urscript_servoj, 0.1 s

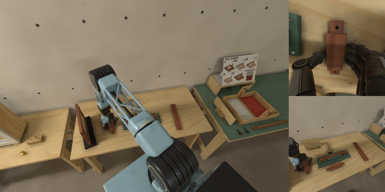R joints -2 79 1 84 -3 18 -74, 739 31 24, 0 0 -100, 19 98 0, 64, tips 0 -45 176, 30 43 178, 0 43 178, -30 43 178. Torso joints 851. Camera 4 157 1180, 54 -39 -74, -59 -81 0
servoj([-0.0304, 1.3728, 0.0191, 1.4598, -0.0512, 0.3093, -1.2933])
rq_move(148)
set_thumb([0.000, -0.045, 0.176])
set_index([0.030, 0.043, 0.178])
set_middle([0.000, 0.043, 0.178])
set_ring([-0.030, 0.043, 0.178])
set_torso([0.851])

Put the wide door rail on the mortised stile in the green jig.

servoj([-0.0353, 1.3749, 0.0139, 1.4575, -0.0509, 0.3116, -1.2894])
rq_move(163)
set_thumb([0.000, -0.040, 0.176])
set_index([0.030, 0.038, 0.178])
set_middle([0.000, 0.038, 0.178])
set_ring([-0.030, 0.038, 0.178])
